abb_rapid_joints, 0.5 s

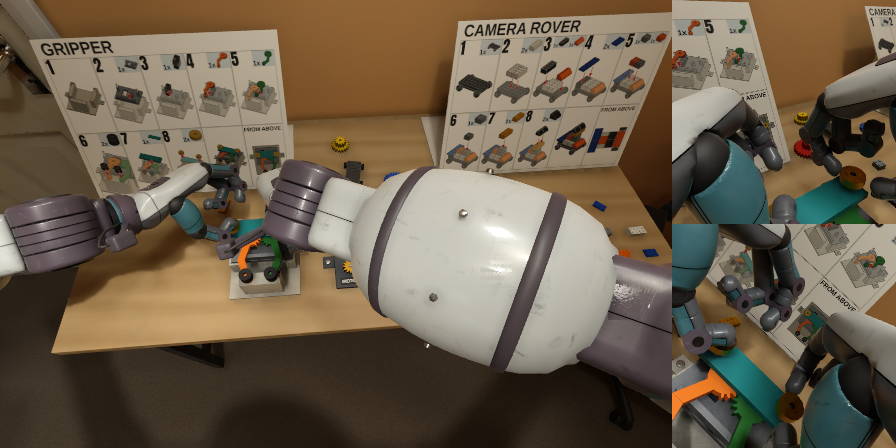R joints -24 132 56 116 73 -46 54, 742 -137 79, -1 0 -100, 93 37 -1, 18, tips 23 31 133, 25 84 135, 9 56 79. L joints 122 45 -89 116 47 -41 88, 757 -52 94, 7 -59 -81, -96 17 -20, 16, tips 25 -33 132, 26 -84 135, 9 -54 93. Torso joints 287. Base. Camera 456 -235 601, 49 1 -87, 3 -100 0
T_ROB_R: MoveAbsJ [-24.4,131.6,56.3,116.2,73.0,-46.4,54.1], vmax, fine, tool0;
T_ROB_R: g_MoveTo 18.2;
T_ROB_R: Set_thumb [22.6,31.0,133.0];
T_ROB_R: Set_index [25.5,83.5,135.1];
T_ROB_R: Set_middle [8.9,55.5,78.6];
T_ROB_L: MoveAbsJ [121.5,44.5,-89.4,116.0,47.1,-41.3,88.3], vmax, fine, tool0;
T_ROB_L: g_MoveTo 15.6;
T_ROB_L: Set_thumb [24.9,-33.2,131.9];
T_ROB_L: Set_index [25.7,-84.0,135.1];
T_ROB_L: Set_middle [8.9,-54.3,92.7];
Set_torso [286.8];
Set_base [0.0,0.0,0.0];

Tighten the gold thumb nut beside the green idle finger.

T_ROB_R: MoveAbsJ [-24.1,131.7,56.3,117.2,72.3,-46.7,55.5], vmax, fine, tool0;
T_ROB_R: g_MoveTo 17.2;
T_ROB_R: Set_thumb [23.6,32.0,133.0];
T_ROB_R: Set_index [25.5,84.5,135.1];
T_ROB_R: Set_middle [8.9,54.7,90.0];
T_ROB_L: MoveAbsJ [120.6,44.2,-89.3,115.9,45.5,-41.3,89.0], vmax, fine, tool0;
T_ROB_L: g_MoveTo 18.2;
T_ROB_L: Set_thumb [22.7,-30.2,134.9];
T_ROB_L: Set_index [25.6,-83.5,135.2];
T_ROB_L: Set_middle [9.0,-54.2,92.7];
Set_base [0.0,-0.1,0.0];
